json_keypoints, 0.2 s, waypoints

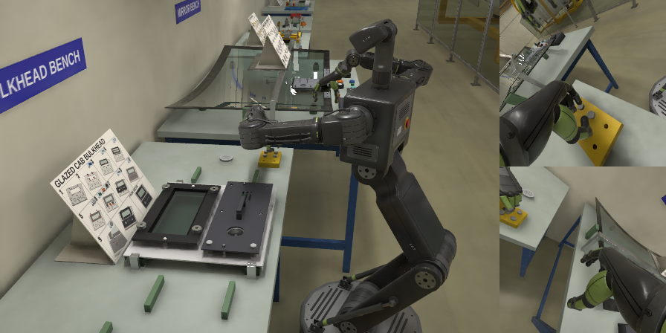R 380 -398 197, 0 0 -100, 98 18 0, 81, tips 15 -1 125, 24 94 126, 7 95 125, -10 40 66, -21 40 59. L 459 -62 51, -1 -4 -100, 11 99 -4, 14, tips 17 -27 106, 17 -68 107, 6 -43 74, -10 -41 67, -21 -39 60. Base. Camera -417 1529 846, 48 -76 -43, -85 -53 -1
{"right": {"points": [379.3, -398.4, 316.9, 330.0, -407.3, 196.8, 429.0, -389.2, 197.0], "thumb": [15.2, -1.2, 124.6], "index": [23.7, 94.4, 126.0], "middle": [6.6, 94.6, 125.5], "ring": [-10.2, 39.9, 66.3], "little": [-21.1, 39.5, 59.2]}, "left": {"points": [460.4, -57.0, 171.1, 460.7, -44.7, 50.6, 456.8, -78.3, 51.9], "thumb": [17.3, -26.8, 106.1], "index": [17.2, -67.7, 107.3], "middle": [6.2, -43.4, 74.2], "ring": [-9.6, -40.6, 66.5], "little": [-21.5, -39.1, 59.9]}, "base": [0.0, 0.0, 0.000]}

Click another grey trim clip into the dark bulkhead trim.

{"right": {"points": [378.9, -397.7, 317.5, 329.7, -406.6, 197.4, 428.7, -388.4, 197.6], "thumb": [15.4, -1.8, 124.6], "middle": [6.6, 94.4, 125.5], "ring": [-10.3, 39.9, 66.2], "little": [-20.9, 39.5, 59.2]}, "left": {"points": [460.6, -57.4, 157.0, 461.7, -45.4, 36.4, 457.9, -79.3, 37.8], "thumb": [17.2, -26.7, 106.0], "index": [17.2, -67.9, 107.5], "middle": [6.2, -43.4, 74.7], "ring": [-9.6, -40.6, 66.6], "little": [-21.3, -39.1, 60.2]}}
